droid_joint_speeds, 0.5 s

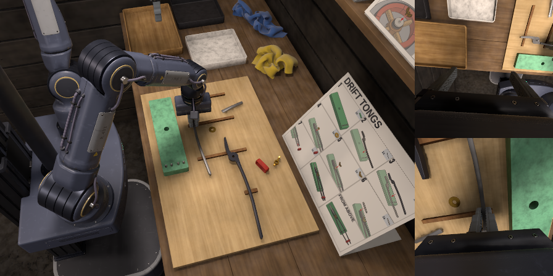R joints -50 50 -21 92 0 52 129, 430 51 38, 0 0 -100, -100 8 0, 8. L joints 5 1 -1 84 -20 93 -8, 378 361 288, 0 0 -100, 0 -100 0, 110. Torso joints 430. Base. Camera 295 -640 927, 15 56 -81, 97 -25 1

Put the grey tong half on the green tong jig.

[-0.04, -0.09, -0.02, -0.06, -0.01, 0.16, 0.01, 1.00, 0.00, 0.00, 0.00, 0.00, 0.00, 0.00, 0.00, 0.00, 0.000, 0.000, 0.000, 0.000]
